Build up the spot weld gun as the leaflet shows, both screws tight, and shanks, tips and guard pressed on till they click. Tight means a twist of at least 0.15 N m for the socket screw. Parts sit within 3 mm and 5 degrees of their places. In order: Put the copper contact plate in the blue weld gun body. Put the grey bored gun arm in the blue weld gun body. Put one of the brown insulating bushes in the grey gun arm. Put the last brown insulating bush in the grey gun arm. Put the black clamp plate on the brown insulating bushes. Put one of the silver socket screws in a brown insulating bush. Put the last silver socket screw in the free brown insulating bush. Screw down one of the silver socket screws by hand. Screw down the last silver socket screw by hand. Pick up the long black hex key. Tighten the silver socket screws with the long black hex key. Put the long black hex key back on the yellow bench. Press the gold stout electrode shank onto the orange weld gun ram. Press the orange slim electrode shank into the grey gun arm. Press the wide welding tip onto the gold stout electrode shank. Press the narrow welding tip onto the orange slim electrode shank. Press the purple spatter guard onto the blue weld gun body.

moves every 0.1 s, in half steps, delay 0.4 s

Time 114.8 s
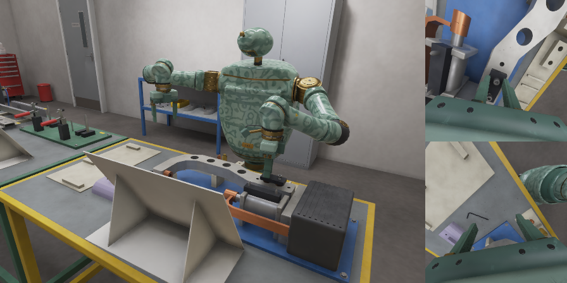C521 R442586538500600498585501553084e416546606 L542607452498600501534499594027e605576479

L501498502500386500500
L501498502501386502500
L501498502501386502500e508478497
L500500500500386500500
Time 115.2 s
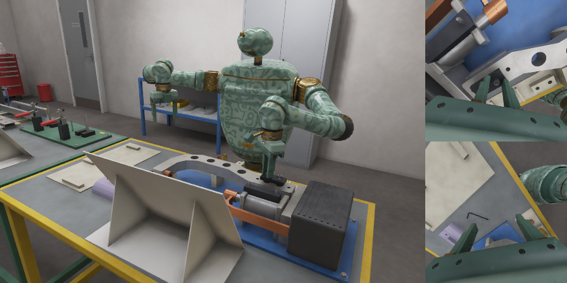C521 R442586538500600498585501553084e416546606 L542607451498600500468500595027e607571478

L500500500500386500500
L500498500500386500500
L503498501500388500500
L501498502500386500500
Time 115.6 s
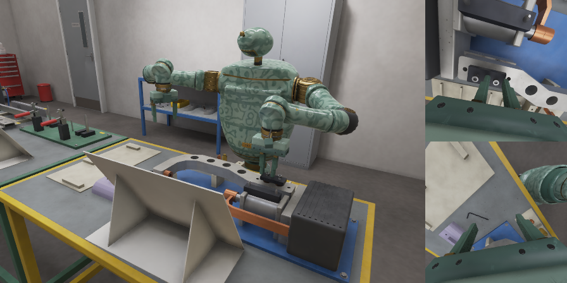C521 R442586538500600498585501553084e416545606 L543607451498600499408499540027e609565477

L501498502500386500500
L500498500500386500500
L500496500500386500500
L498496501500386500500
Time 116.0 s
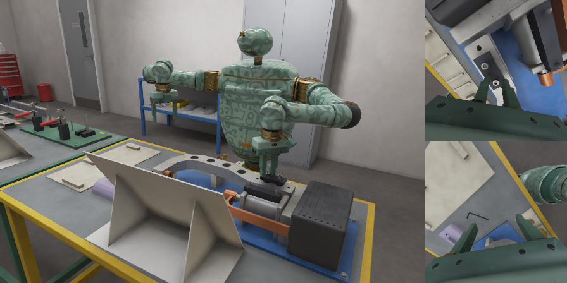C521 R442586538500600498585501553084e416545606 L543607452500600498409499459027e610559476

L501498502501386502500
L501500502501384502500
L501500502500384500500
L500498500500386500500
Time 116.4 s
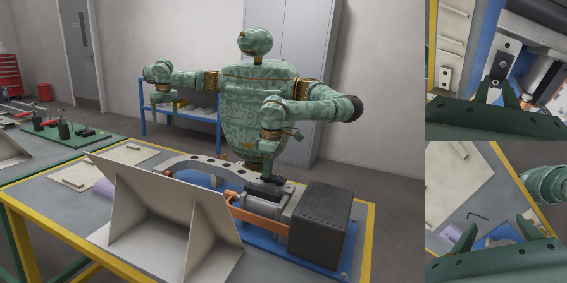C521 R442586538500600498585501553084e416545606 L543607452502600498469499405027e611553476

L500498500500386500500
L501500502500388500500
L501500502500386500500
L501498502501386502500
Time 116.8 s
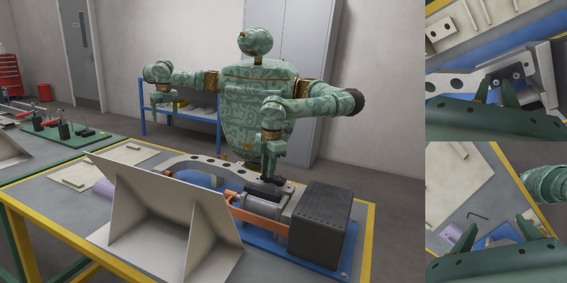C521 R443586538500600498585501553084e416545606 L542607453502600500551499414027e611548476

L500498500501386502500
L501498502500386500500
L501498502500386500500
L501498502500400500500
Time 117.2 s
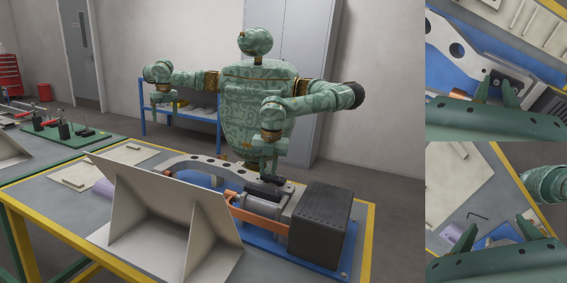C521 R442586538500600498585501553084e416545606 L542607452502600501598499479027e610542476

L501500502500442500500
L500498500500480500500
L502500499
hold
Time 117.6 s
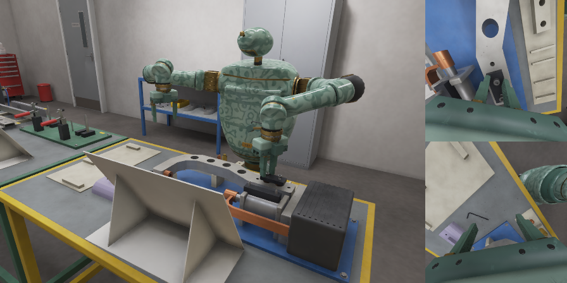C521 R442586538500600498585501553084e416545606 L542607452500600502581499558027e609537477

hold
L501498502500500500473
hold
hold
hold
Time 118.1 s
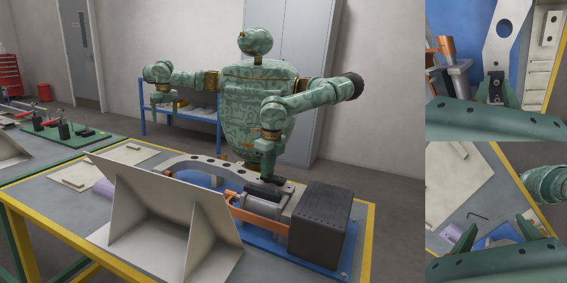C521 R442586538500600498585501553084e416545606 L542607452500600502570499571027e608535478

hold
hold
L500498500500502500500
L500498500500534500500
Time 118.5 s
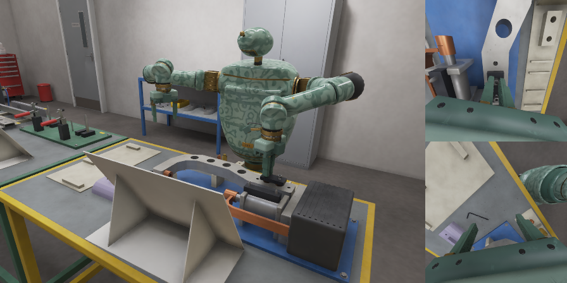C521 R443586539500600498585501553084e416545606 L542607452500600502570499571012e608535478

L499498498500578500500
L499498498500606500500
L499498498500614500500
L499500498498616501500
L499500498499616503500
L500500500501616502500
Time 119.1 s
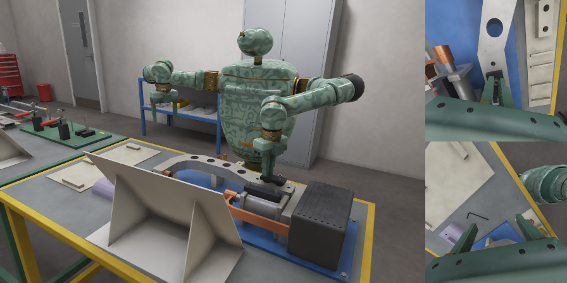C521 R442586539500600498585501553084e416545606 L542607452500600502587499550012e609537477

L500500500500616500500
L500498500500616500500
L499498498500616500500
L499498498498614501500
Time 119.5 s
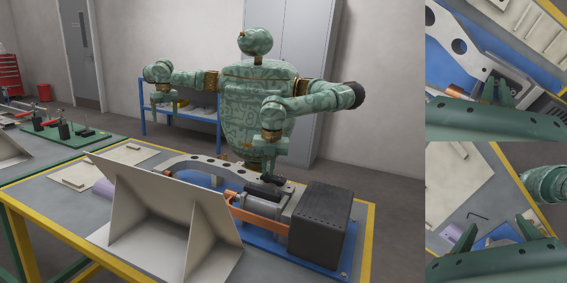C521 R443586539500600498585501553084e416545606 L542607453501600501595499470012e610543476

L499498498498614501500
L500498500500614500500
L500498500500616500500
L500498500501616502500
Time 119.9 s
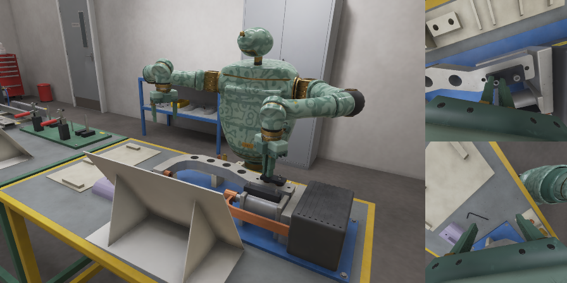C521 R442586538500600498585501553084e416545606 L543607453502600500541499409012e611549476

L500498500501614502500
L500498500500614500500
L500498500498614501500
L500498500498614501500
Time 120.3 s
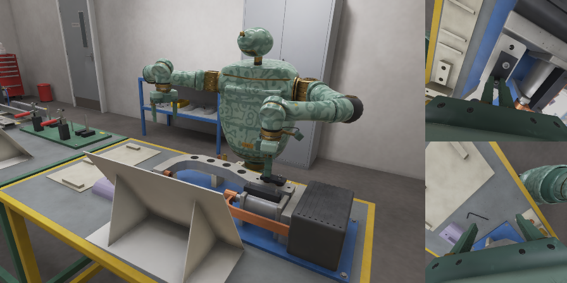C521 R442586538500600498585501553084e416545606 L543607452502600499460499408012e611555476

L500498500498614501500
L500498500500614500500
L500498500500614500500
L500498500500614500500
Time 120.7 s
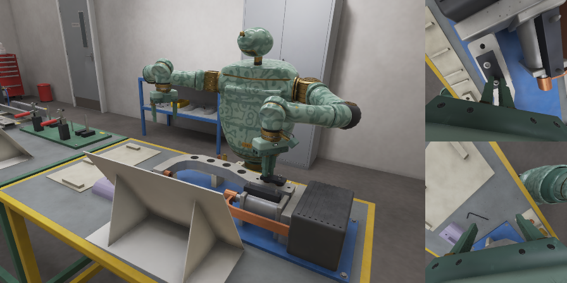C521 R442586538500600498585501553084e416545606 L543607452500600499405499469012e610560476

L500498500498614501500
L500498500501614502500
L500498500500614500500
L500498500500614500500
